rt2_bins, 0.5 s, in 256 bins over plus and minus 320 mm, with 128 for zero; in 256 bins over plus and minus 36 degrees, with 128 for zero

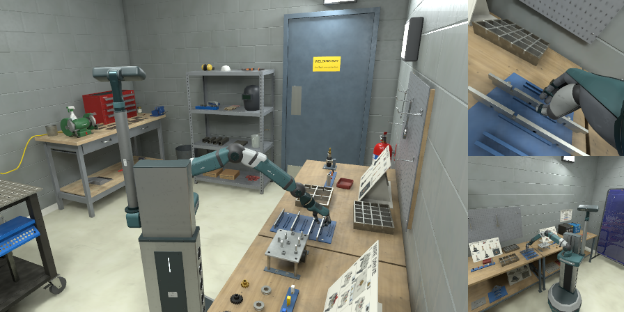R 79 -745 48, 25 -9 -96, -35 -94 0, 13, tips 15 33 124, 21 61 125, 4 61 125. Base. Camera -1362 -418 900, 94 7 -32, 7 -100 -3

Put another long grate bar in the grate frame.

0 128 128 123 127 129 128 225 128 129 128 128 128 128 128 127 128 128 128 128
